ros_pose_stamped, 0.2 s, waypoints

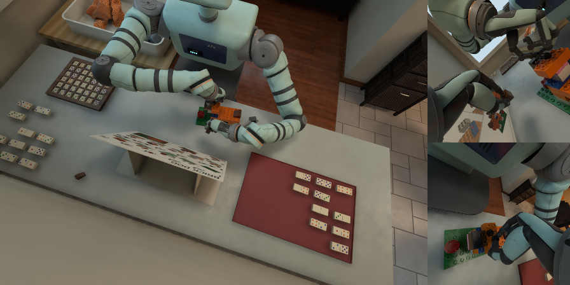R 310 104 872, 11 -7 -99, -74 66 -13, 5, tips 15 26 91, 15 49 92, 6 37 56. L 421 120 868, -10 -42 -90, 1 91 -42, 4, tips 15 -27 104, 15 -50 105, 6 -38 53. Base. Camera 777 199 1597, -39 -6 -92, -30 95 6
right_pose: {position: {x: 0.3096, y: 0.1041, z: 0.8724}, orientation: {x: -0.411, y: 0.909, z: -0.054, w: 0.038}}
right_gripper: {position: 0.0047}
right_thumb: {thumb_x: 0.0149, thumb_y: 0.0258, thumb_z: 0.0909}
right_index: {index_x: 0.0152, index_y: 0.0488, index_z: 0.0921}
right_middle: {middle_x: 0.0055, middle_y: 0.0374, middle_z: 0.0555}
left_pose: {position: {x: 0.4215, y: 0.1200, z: 0.8684}, orientation: {x: -0.017, y: -0.975, z: 0.215, w: 0.047}}
left_gripper: {position: 0.0040}
left_thumb: {thumb_x: 0.0150, thumb_y: -0.0274, thumb_z: 0.1042}
left_index: {index_x: 0.0150, index_y: -0.0499, index_z: 0.1052}
left_middle: {middle_x: 0.0056, middle_y: -0.0380, middle_z: 0.0529}
base: {forward: 0.0000, left: 0.0000, turn_left: 0.000}

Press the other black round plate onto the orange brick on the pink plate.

right_pose: {position: {x: 0.3097, y: 0.1036, z: 0.8701}, orientation: {x: -0.411, y: 0.909, z: -0.049, w: 0.040}}
right_gripper: {position: 0.0000}
right_thumb: {thumb_x: 0.0153, thumb_y: 0.0294, thumb_z: 0.0895}
right_index: {index_x: 0.0157, index_y: 0.0465, index_z: 0.0907}
right_middle: {middle_x: 0.0055, middle_y: 0.0369, middle_z: 0.0559}
left_pose: {position: {x: 0.4216, y: 0.1196, z: 0.8685}, orientation: {x: -0.017, y: -0.976, z: 0.214, w: 0.047}}
left_gripper: {position: 0.0000}
left_thumb: {thumb_x: 0.0165, thumb_y: -0.0424, thumb_z: 0.0991}
left_index: {index_x: 0.0162, index_y: -0.0345, index_z: 0.0991}
